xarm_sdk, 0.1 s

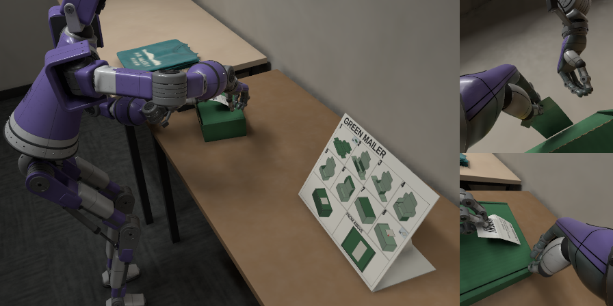R 556 -114 913, -5 15 -99, 79 61 5, 7, tips 15 36 125, 21 58 126, 4 58 125, -12 59 122. L 492 -11 917, 95 -9 -31, -31 5 -95, 0, tips 15 -42 124, 21 -53 125, 5 -54 124, -12 -50 121. Base. Camera 137 -1655 1818, 20 80 -57, 96 -29 -7
right.set_servo_cartesian([556.2, -113.6, 912.9, 177.2, -8.6, 128.2])
right.set_gripper_position(66)
right.move_thumb(15.3, 35.6, 124.8)
right.move_index(20.8, 58.0, 125.5)
right.move_middle(4.1, 58.3, 125.2)
right.move_ring(-12.4, 59.0, 121.8)
left.set_servo_cartesian([491.5, -11.1, 916.6, -107.9, 0.9, -95.8])
left.set_gripper_position(0)
left.move_thumb(15.1, -42.2, 124.2)
left.move_index(20.5, -52.6, 125.0)
left.move_middle(4.7, -53.6, 124.5)
left.move_ring(-11.8, -49.8, 121.3)
base.move(0.0, 0.0, 0.0)

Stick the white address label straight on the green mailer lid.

right.set_servo_cartesian([558.0, -92.5, 911.9, 177.6, -9.6, 124.1])
right.set_gripper_position(63)
right.move_thumb(15.4, 35.7, 124.8)
right.move_index(20.8, 57.8, 125.8)
right.move_middle(4.1, 57.5, 125.1)
right.move_ring(-12.5, 59.1, 121.8)
left.set_servo_cartesian([490.5, -11.0, 912.6, -108.0, 0.9, -95.8])
left.set_gripper_position(5)
left.move_thumb(16.0, -51.9, 120.8)
left.move_index(20.0, -45.9, 122.4)
left.move_middle(4.8, -50.6, 122.9)
left.move_ring(-11.8, -49.4, 121.1)
base.move(0.1, -0.2, 0.0)
